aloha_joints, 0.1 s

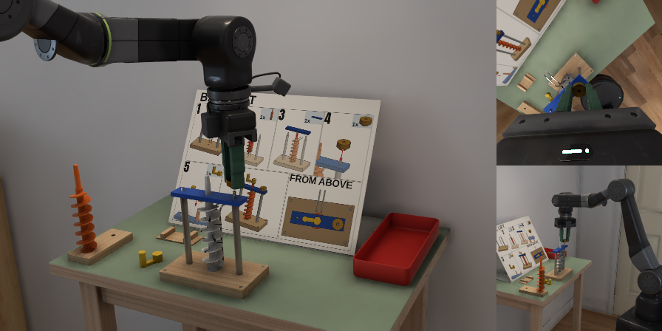R joints -3 35 62 0 83 -151, 619 -33 193, 0 0 -100, -43 -90 0, 25. Torso joints 346. Camera -67 -748 531, 68 67 -31, 69 -72 -5
[-0.056, 0.602, 1.084, 0.004, 1.451, -2.641, 0.23, 0.346]

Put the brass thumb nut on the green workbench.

[-0.029, 0.632, 1.019, 0.004, 1.487, -2.650, 0.00, 0.346]
